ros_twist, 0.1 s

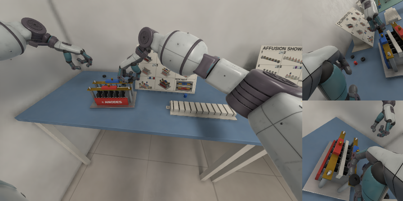R 709 342 110, 0 0 -100, -18 98 0, 2, tips 9 42 133, 40 74 134, 9 55 93. L 689 672 153, 11 -10 -99, -70 70 -14, 18, tips 25 -32 134, 25 -85 135, 9 -55 92. Camera 256 31 419, 71 28 -65, 37 -93 0

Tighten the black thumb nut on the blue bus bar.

right_twist: {linear: {x: 0.000, y: 0.000, z: 0.000}, angular: {x: 0.00, y: 0.00, z: 0.00}}
right_gripper: {position: 0.000}
right_thumb: {thumb_x: 0.012, thumb_y: -0.012, thumb_z: -0.001}
right_index: {index_x: 0.000, index_y: 0.000, index_z: 0.000}
right_middle: {middle_x: 0.000, middle_y: 0.000, middle_z: 0.000}
left_twist: {linear: {x: 0.000, y: 0.000, z: 0.000}, angular: {x: 0.00, y: 0.00, z: 0.00}}
left_gripper: {position: 0.018}
left_thumb: {thumb_x: 0.000, thumb_y: 0.000, thumb_z: 0.000}
left_index: {index_x: 0.000, index_y: 0.000, index_z: 0.000}
left_middle: {middle_x: 0.000, middle_y: 0.000, middle_z: 0.000}
